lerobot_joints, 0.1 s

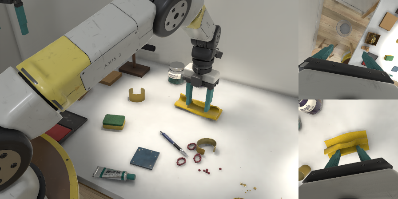R joints 17 61 10 65 -22 53 6, 734 -293 792, 0 0 -100, -10 -99 0, 61. L joints 13 19 -8 101 -7 57 -8, 540 350 1023, 0 0 -100, 17 -99 0, 110. Camera -65 -533 1402, 71 39 -58, 48 -88 0
{"right_j1.pos": 17.3, "right_j2.pos": 61.1, "right_j3.pos": 9.7, "right_j4.pos": 65.4, "right_j5.pos": -21.8, "right_j6.pos": 53.4, "right_j7.pos": 6.3, "right_grip.pos": 55, "left_j1.pos": 13.3, "left_j2.pos": 18.9, "left_j3.pos": -8.0, "left_j4.pos": 100.9, "left_j5.pos": -6.9, "left_j6.pos": 57.3, "left_j7.pos": -7.6, "left_grip.pos": 100}

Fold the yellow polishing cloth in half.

{"right_j1.pos": 17.1, "right_j2.pos": 61.6, "right_j3.pos": 9.7, "right_j4.pos": 63.9, "right_j5.pos": -21.8, "right_j6.pos": 54.0, "right_j7.pos": 6.1, "right_grip.pos": 55, "left_j1.pos": 13.3, "left_j2.pos": 18.9, "left_j3.pos": -8.0, "left_j4.pos": 100.9, "left_j5.pos": -6.9, "left_j6.pos": 57.3, "left_j7.pos": -7.6, "left_grip.pos": 100}
